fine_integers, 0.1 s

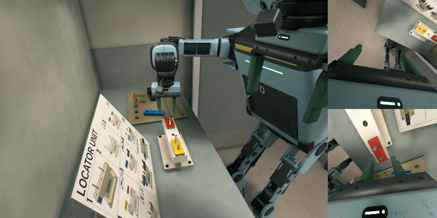R 482 -143 990, 1 -1 -100, 92 -38 1, 48. L 432 292 1239, 0 0 -100, 0 -100 0, 110. Base. Camera 721 501 1407, -28 -81 -51, -93 36 -5
48183,-14295,99016,26027,17352,-26,4782,43162,29160,123885,31397,3,-69,11000,0,0,0

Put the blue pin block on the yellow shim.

48073,-16168,99085,27376,15145,-47,4782,43162,29164,123897,31397,4,-67,11000,-27,-17,1
